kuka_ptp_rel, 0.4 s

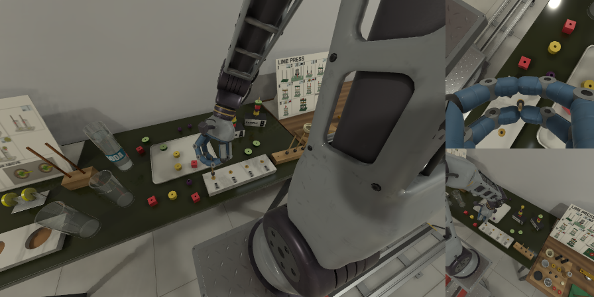R joints 1 9 137 30 58 -57, 578 103 140, -30 43 -85, 82 57 0, 0, tips 18 -7 129, 18 5 129, -18 8 131, -18 -7 131. Torso joints 350. Base. Head -21 48. Camera 305 162 519, 62 -24 -75, -36 -93 0

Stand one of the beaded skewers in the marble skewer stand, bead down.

PTP_REL {A1 0.02, A2 0.33, A3 0.10, A4 0.12, A5 -0.38, A6 -0.27}
GRIP(0.2)
